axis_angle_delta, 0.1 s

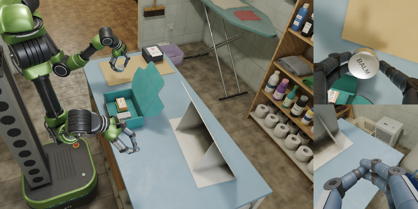R 355 -618 244, 54 -54 -65, -71 -71 0, 0, tips 0 -2 144, 12 -2 143, -12 -2 143. L 505 53 130, 1 0 -100, 97 23 1, 45, tips 0 29 144, 12 -33 146, -12 -33 146. Base. Camera 162 -1158 1025, 32 65 -69, 92 -40 6

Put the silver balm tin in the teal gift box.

right position: 0.0 0.0 0.0; rotation: 0.17 -0.96 0.22 0.2; thumb: 0.0 2.1 -1.4; index: 0.0 -1.1 -0.6; middle: 0.0 -1.3 -0.7
left position: -3.1 -8.3 -0.4; rotation: -0.04 0.05 -1.00 7.5; gripper: 3.0; thumb: 0.0 -2.9 -1.2; index: 0.0 2.8 -0.8; middle: 0.0 2.8 -0.8
base: 0.0 0.0 0.0
